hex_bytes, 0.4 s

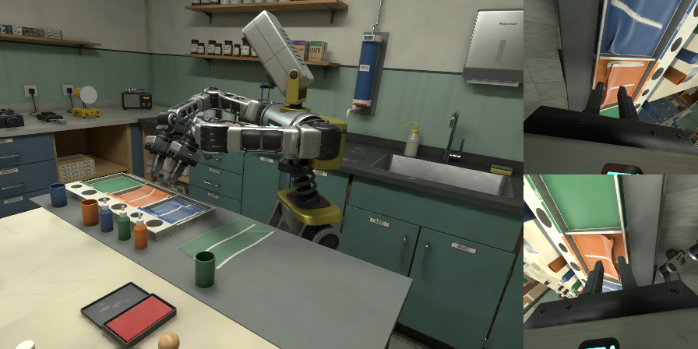R -369 395 1140, -13 85 -51, 49 51 71, 27. L -291 394 1086, -42 85 -32, -48 -51 -71, 26. Base. Camera 466, 2 31 95, 100 -7 0

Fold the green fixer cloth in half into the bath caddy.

7DD79673F6E67FE83ABAE7E68607489267FD7CAB9A800800800
